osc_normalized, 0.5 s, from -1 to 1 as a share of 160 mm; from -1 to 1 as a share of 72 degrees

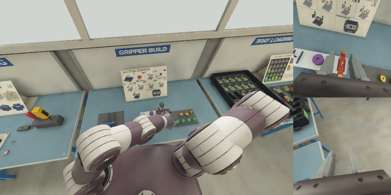R 105 -523 198, -14 -65 -75, -98 21 0, 39. L 437 -182 152, 79 3 -62, 4 -100 0, 38. Base. Camera 14 -15 889, 60 -9 -80, -15 -99 0

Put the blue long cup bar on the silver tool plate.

[0.000, 0.000, 0.000, 0.000, 0.000, 0.000, 0.17, 0.012, 0.550, 0.025, -0.024, 0.021, 0.255, 0.19, 0.000, 0.000, 0.000]
